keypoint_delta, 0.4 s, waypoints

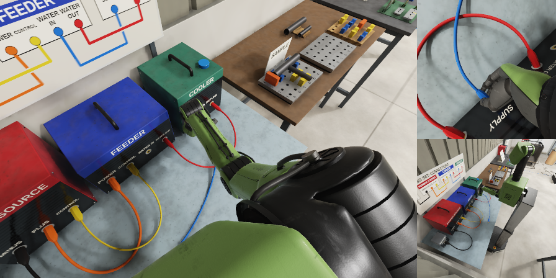R -38 725 532, 29 61 74, -49 76 -43, 11, tips 14 33 124, 25 59 126, 6 58 124, -10 43 56. Base. Head -33 58. Camera 800, 0 85 53, 100 0 0

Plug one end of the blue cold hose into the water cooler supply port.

R492499509493509496504492505t506527489i495482492m500490495r500500500 B500500500
